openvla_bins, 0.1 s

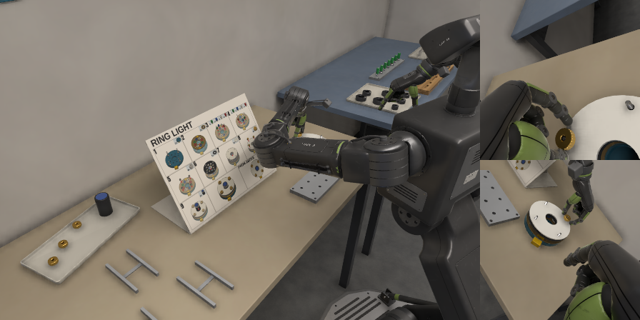R 555 -180 1287, 1 84 54, -98 -11 19, 72, tips 15 -12 123, 15 105 124, 7 44 75, -10 40 67, -21 39 59. L 232 -108 1434, 2 83 56, -15 55 -82, 10, tips 3 -30 125, 27 -65 126, 7 -44 72, -10 -41 64, -22 -40 57. Base. Camera 1614, -2 -83 -55

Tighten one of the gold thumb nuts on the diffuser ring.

128 128 128 128 128 128 190 128 128 128 128 128 128 128 128 128 128 128 128 128 128 128 128 128 128 128 128 128 42 129 127 128 126 129 128 128 128 128 128 128 128 128 128 128 128 128 128
